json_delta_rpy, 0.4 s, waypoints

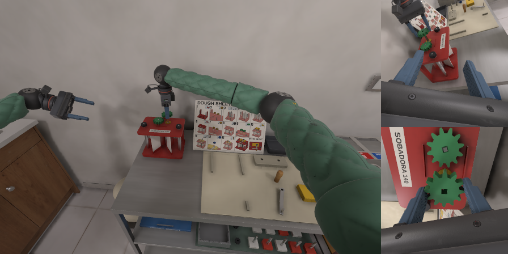R 919 -43 1105, 0 0 -100, 100 -3 0, 57. L 854 301 1198, -11 -95 -31, -79 27 -55, 65. Base. Camera 154 -13 1564, 79 -16 -59, -20 -98 0

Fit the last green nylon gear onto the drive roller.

{"right": {"position": {"x": 0.1, "y": -0.6, "z": -10.8}, "grip": 0.43}, "left": {"position": {"x": -0.1, "y": 0.0, "z": 0.0}}}
